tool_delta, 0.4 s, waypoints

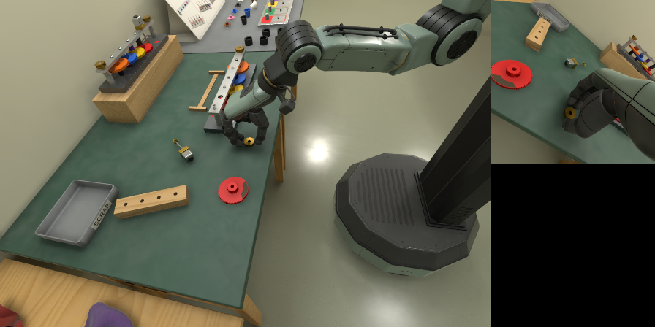R -62 467 448, 0 100 -1, -98 0 20, 31, tips 19 31 149, 30 81 150, 8 81 150, -13 48 80. Base. Camera 1310, -12 78 61, 99 15 0

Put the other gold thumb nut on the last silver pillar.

R499499501500500500494t500504500i500497500m500496500r500501500 B500500500
